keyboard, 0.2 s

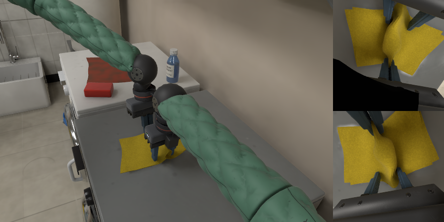R 6 544 547, -7 99 12, 88 0 48, 46. L -44 531 639, 7 99 -12, -85 0 -52, 4. Camera 560, 2 58 82, 100 -3 0

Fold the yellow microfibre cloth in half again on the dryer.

R> a1 z14 L> x4
